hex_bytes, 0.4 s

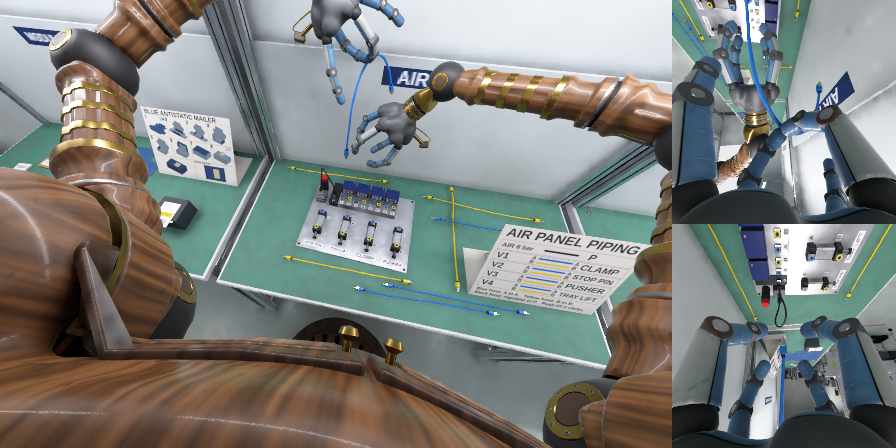R 99 528 591, -57 81 11, -73 -44 -52, 70, tips 0 -44 179, 45 0 179, 0 45 179, -45 0 179. L 84 296 656, 64 77 -2, -45 39 80, 0, tips 0 9 164, 116 0 177, 0 -8 164, -116 0 177. Base. Camera 870, 0 86 50, 100 0 0

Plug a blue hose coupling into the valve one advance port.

7508B98F48248007EFAF98008418007B28008018007B280184E8008017FB7F6806800800800FFF800800800800800800800800800800800800800800800
